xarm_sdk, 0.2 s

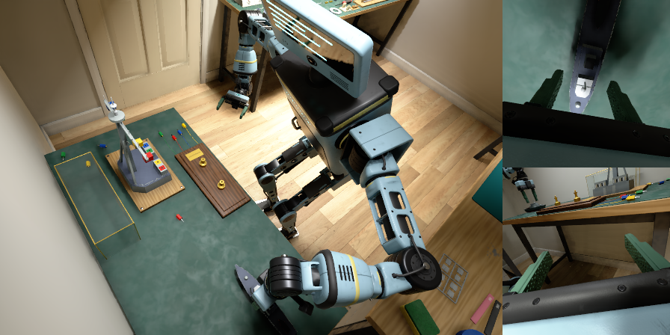R 259 -346 -19, 68 73 0, 73 -68 1, 108. L 481 463 77, 0 0 -100, 96 29 -1, 66. Base. Camera 710 538 889, -36 -48 -80, -90 40 17
right.set_servo_cartesian([258.7, -345.5, -18.7, 68.1, -89.5, 158.8])
right.set_gripper_position(836)
left.set_servo_cartesian([480.6, 463.2, 77.3, -179.7, 0.0, 107.1])
left.set_gripper_position(514)
base.move(0.0, 0.0, 0.0)

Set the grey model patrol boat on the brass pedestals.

left.set_servo_cartesian([480.4, 463.2, 52.1, -179.8, 0.0, 107.1])
left.set_gripper_position(498)
base.move(-0.1, 0.0, 0.0)
